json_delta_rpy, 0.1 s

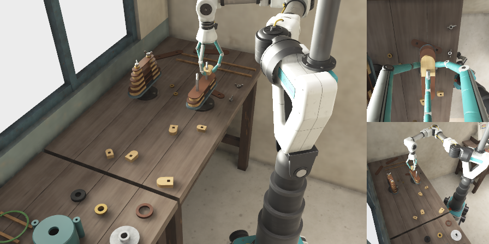R 150 -595 148, -2 0 -100, -39 92 0, 39, tips 0 -27 199, 23 14 199, -20 12 199. Base. Camera 481 841 1051, -12 -77 -63, -98 17 -3

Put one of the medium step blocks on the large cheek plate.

{"arm": {"position": {"x": 0.2, "y": 0.1, "z": -6.3}, "grip": 0.14}}
